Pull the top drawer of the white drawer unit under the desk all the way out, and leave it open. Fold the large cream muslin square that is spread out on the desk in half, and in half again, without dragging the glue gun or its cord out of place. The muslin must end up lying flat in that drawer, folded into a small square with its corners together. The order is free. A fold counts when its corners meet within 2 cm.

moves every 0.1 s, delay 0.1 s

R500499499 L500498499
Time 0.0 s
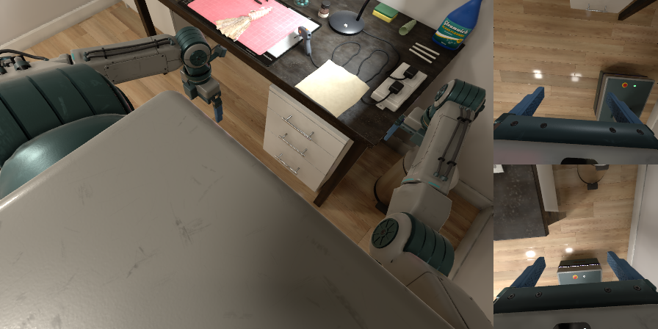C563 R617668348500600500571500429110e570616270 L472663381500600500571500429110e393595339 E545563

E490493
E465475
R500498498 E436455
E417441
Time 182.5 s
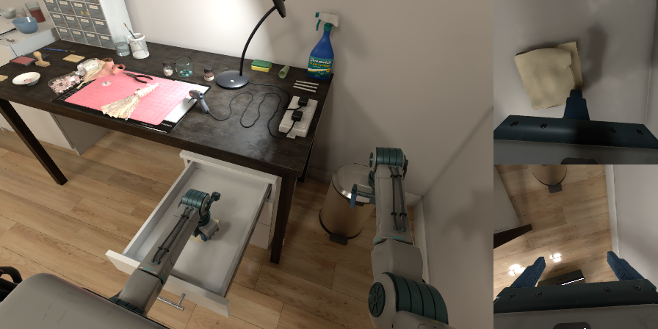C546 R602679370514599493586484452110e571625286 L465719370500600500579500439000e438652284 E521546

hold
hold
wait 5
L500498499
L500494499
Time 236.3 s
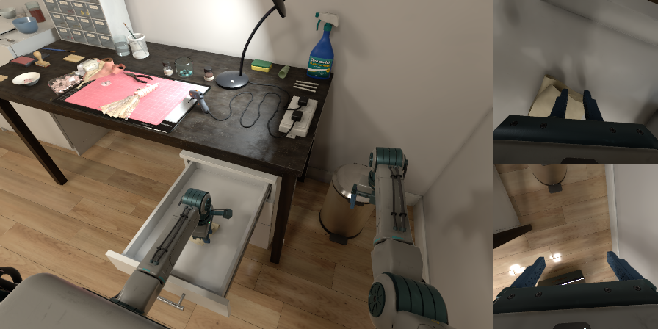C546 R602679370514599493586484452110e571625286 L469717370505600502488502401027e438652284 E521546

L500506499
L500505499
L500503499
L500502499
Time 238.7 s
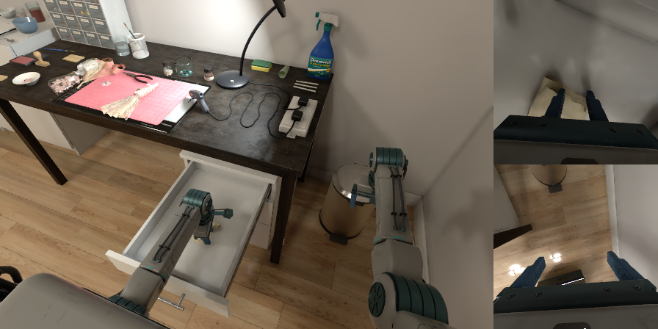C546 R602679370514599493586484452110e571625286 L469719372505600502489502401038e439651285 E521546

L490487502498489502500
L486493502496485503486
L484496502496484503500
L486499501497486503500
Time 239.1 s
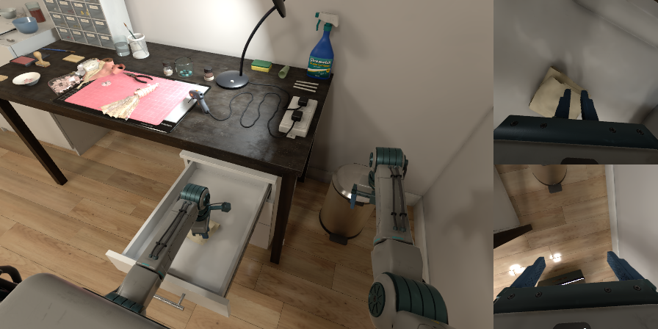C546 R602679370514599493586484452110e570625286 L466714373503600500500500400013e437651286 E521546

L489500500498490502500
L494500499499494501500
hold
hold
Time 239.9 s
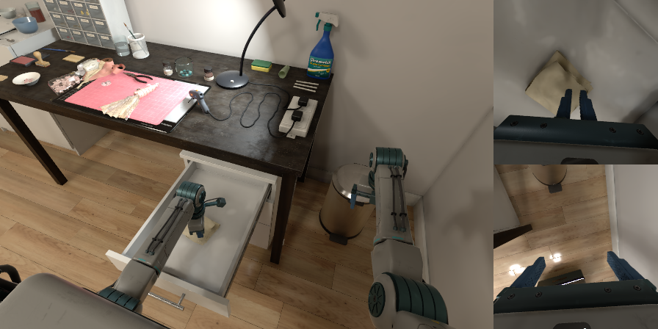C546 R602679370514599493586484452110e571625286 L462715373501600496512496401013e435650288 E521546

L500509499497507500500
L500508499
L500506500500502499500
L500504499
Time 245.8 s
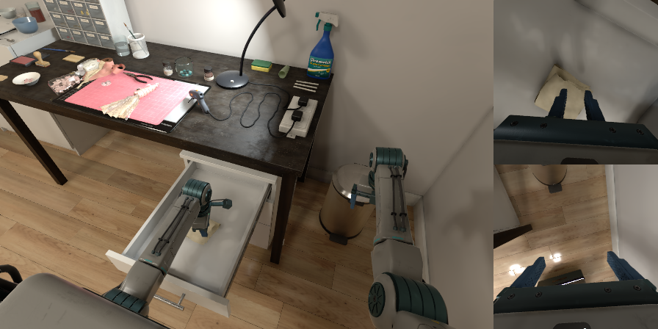C546 R602679370514599493586484452110e570625286 L466712374501600500493500400030e438651288 E521546

L497499495501519499500
L496499495501521499500
L496500495501522499500
L497500495500522499500
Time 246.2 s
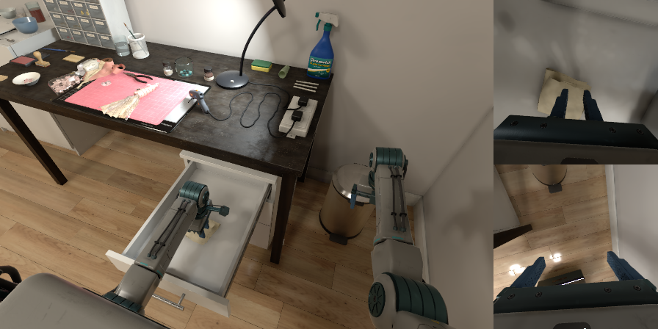C546 R602679370514599493586484452110e571625286 L465712372502600501470502405026e436651286 E521546

L497501495500522499500
L496501495500522499500
L496502494501522499500
L496502494501521498500
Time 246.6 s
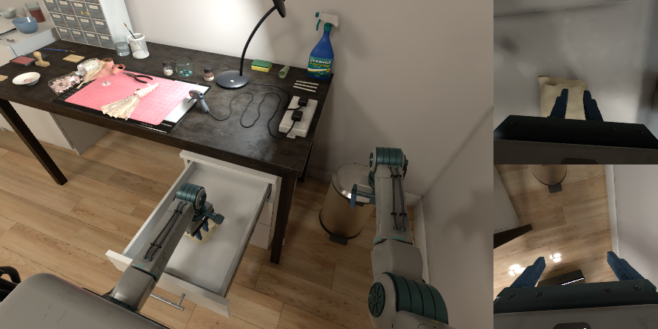C546 R602679370514599493586484452110e571625286 L464712371503600500447502415026e434651285 E521546

L495502494500521498500
L495502495500522499500
L495503495500522499500
L495503495500521499500
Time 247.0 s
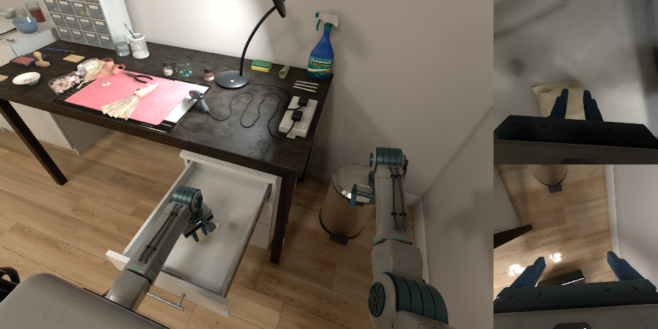C546 R602679370514599493586484452110e571625286 L462714369505600500427503432026e432651284 E521546

L495504495500519499500
L497505496500515499500
L499507497500511499500
L500508499500507500500
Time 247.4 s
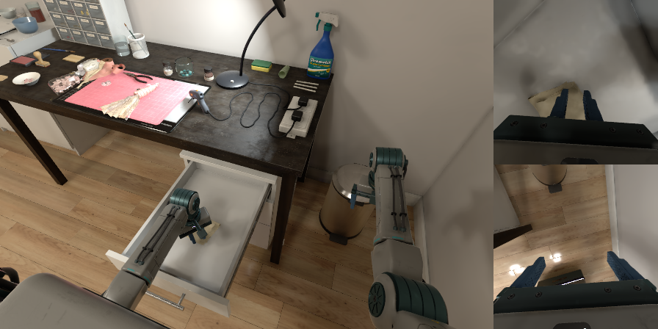C546 R602679370514599493586484452110e571625286 L461716368506600498412504452026e430651283 E521546

L500508499
L500507499
L500505499
L501504499
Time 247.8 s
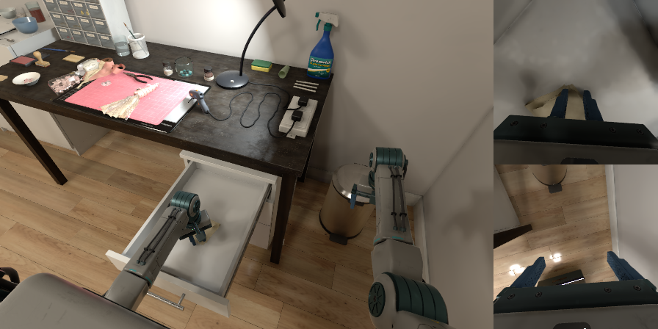C546 R602679370514599493586484452110e571625286 L460719368506600498410504457026e431651283 E521546

hold
L500501499
hold
hold
L500499500
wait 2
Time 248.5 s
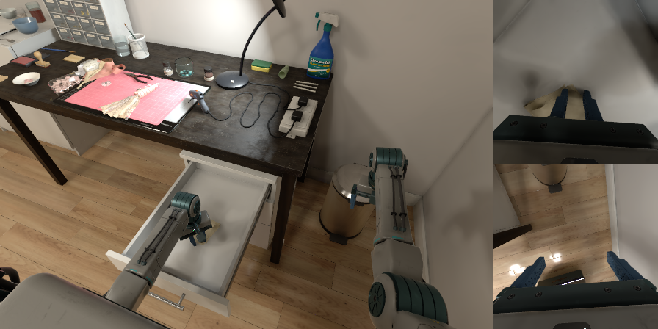C546 R602679370514599493586484452110e571625286 L460720368506600498410504457026e431651283 E521546

L500499499
hold
hold
L500499500
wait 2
L500500499500500500508
L501502499
hold
L502502499
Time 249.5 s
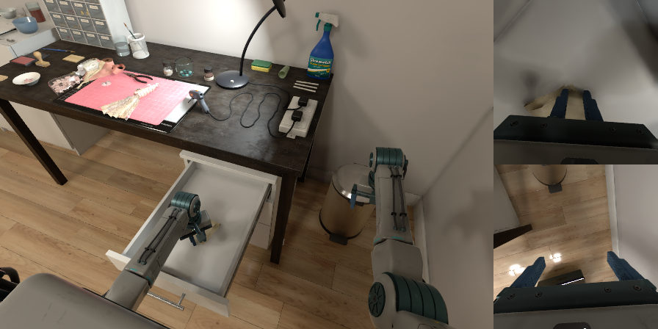C546 R602679370514599493586484452110e571625286 L460720368506600498410504457026e431651284 E521546

L502502500
L502502500
hold
hold
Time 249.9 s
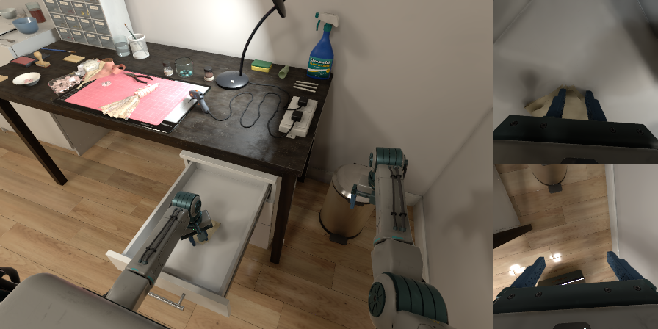C546 R602679370514599493586484452110e571625287 L461720368506600498410504457034e432651284 E521546

L501502499500500499500
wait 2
L501498499
L501495499
L502490499500500500500
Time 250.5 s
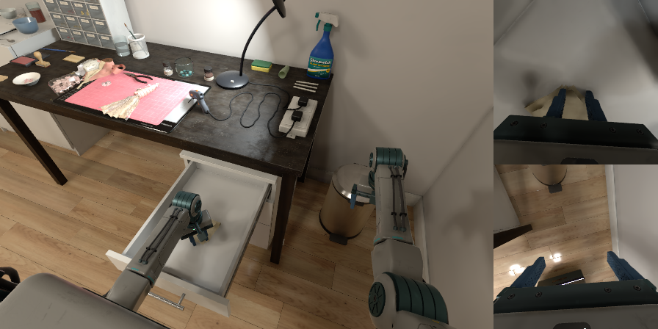C546 R602679370514599493586484452110e571625287 L461720368506600498410504457034e432651284 E521546

L503485500500499501500
L508483501499493501500
L514484503499486501500
L519487504499481501500
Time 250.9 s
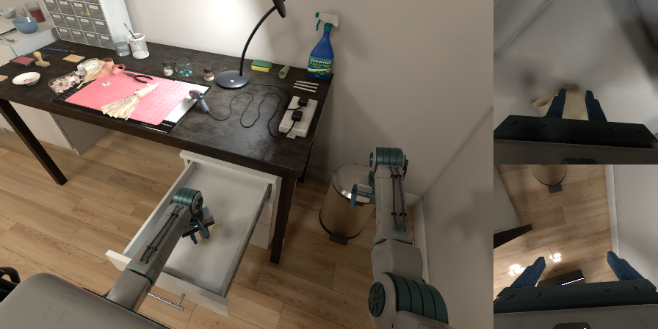C546 R602679370514599493586484452110e571625286 L463715369506600497412504453034e432651284 E521546

L522491505500479501500
L522494505499479501500
L519497504499481502500
L514498503499485501500
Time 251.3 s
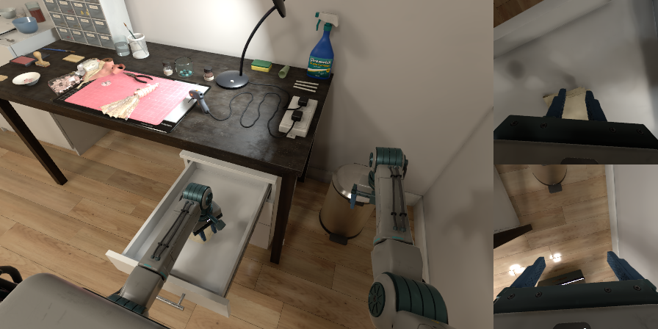C546 R602679370514599493586484452110e570625286 L470713370505600498427502432034e438651285 E521546

L509499502499489501500
L504499501
L502499500500497500500
hold
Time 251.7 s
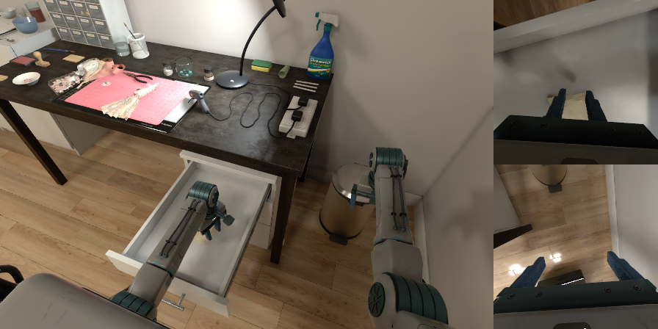C546 R602679370514599493586484452110e570625286 L473713371504600497436500423034e442651287 E521546

hold
hold
L498498498500505500496
L496498497500510500490
L493499495500516500500
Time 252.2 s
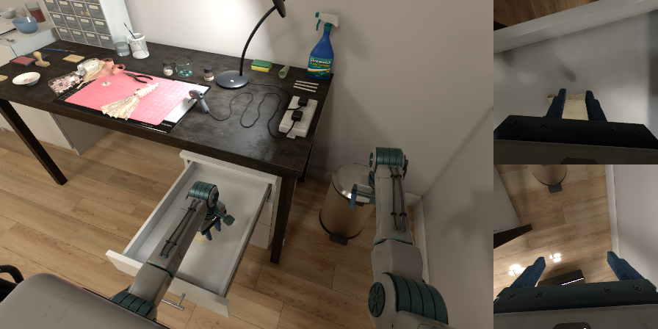C546 R602679370514599493586484452110e570625286 L474713371504600497436501423034e442651287 E521546

L492499494501519500485
L490500493501521500500
L490500493501522500495
L489500494500522500500
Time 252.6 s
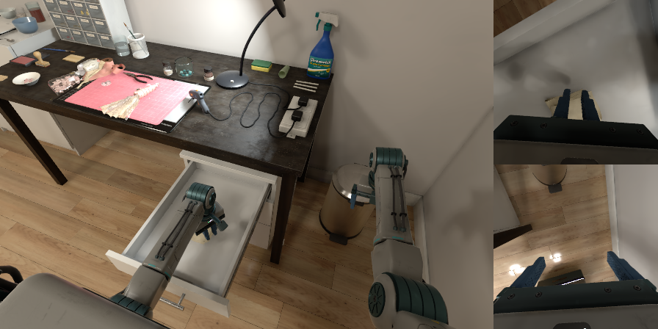C546 R602679370514599493586484452110e570625286 L471713370504600497422501437019e440652285 E521546

L489500494500522499500
L489501494500522499500
L489501495500522499500
L488501496500522500500
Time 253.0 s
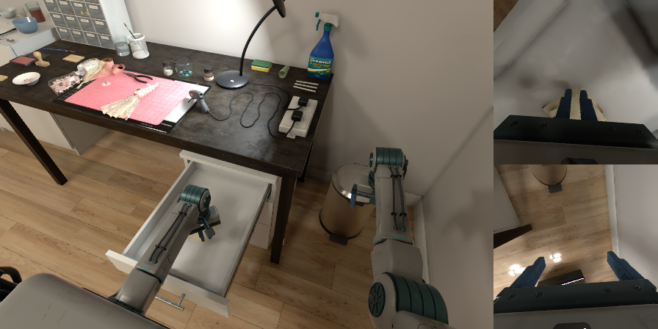C546 R602679370514599493586484452110e570625286 L467713367503600496407502464014e436652284 E521546

L488502496500522500500
L489502496500522500500
L491503496500520499500
L494504497501516499500
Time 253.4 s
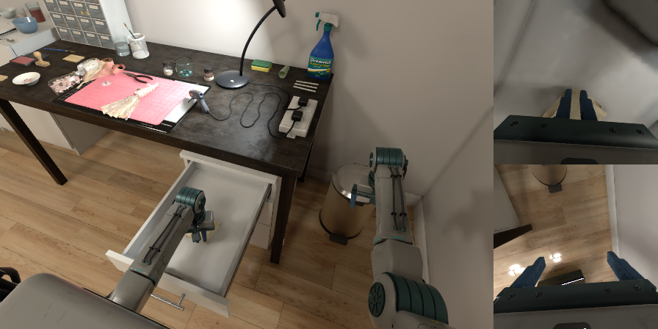C546 R602679370514599493586484452110e571625286 L463714366502600495400502491014e433651283 E521546

L496506498501511500500
L499507499500506500500
L500508500
L500507500
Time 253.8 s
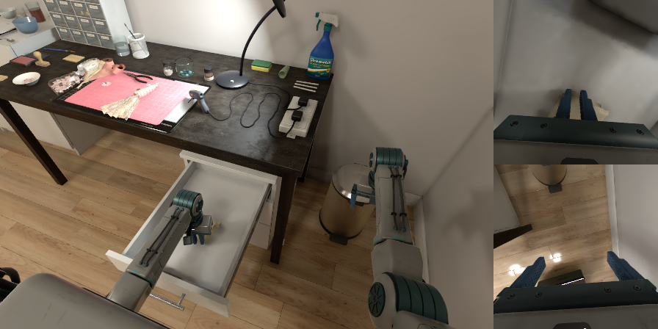C546 R602679370514599493586484452110e571625286 L461716365502600495400502507014e432651282 E521546

L500507499
L500505499
L500504499
hold
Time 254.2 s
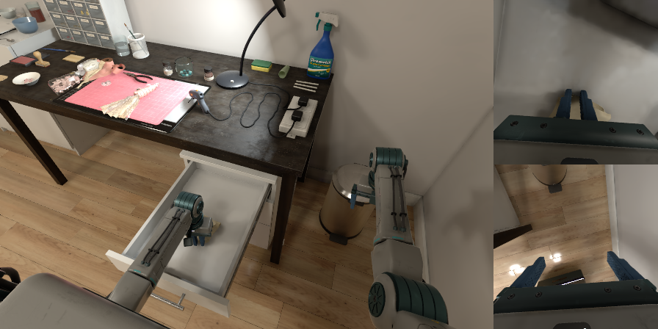C546 R602679370514599493586484452110e571625286 L461720366502600495400503508014e433651283 E521546

hold
hold
L500499499500501500503
L501497498500502500500
L501497498500505500500
